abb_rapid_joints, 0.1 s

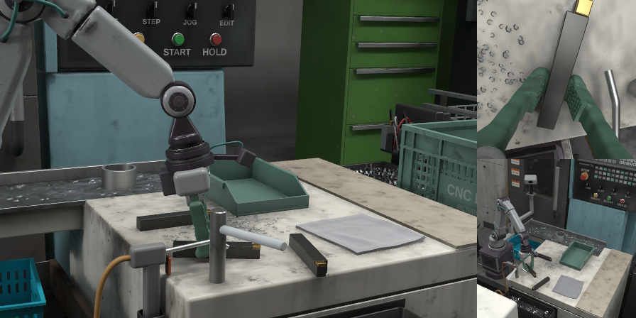R joints 21 16 114 -1 39 5, 375 -147 820, 18 -8 -98, -43 -90 -1, 19. Camera -39 -1016 1169, 46 86 -22, 89 -46 3
MoveAbsJ [21.1,15.6,113.7,-0.9,39.3,5.3], vmax, fine, tool0;
g_MoveTo 19.0;

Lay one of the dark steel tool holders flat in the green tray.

MoveAbsJ [21.2,14.1,111.9,-0.7,42.4,5.1], vmax, fine, tool0;
g_MoveTo 0.0;
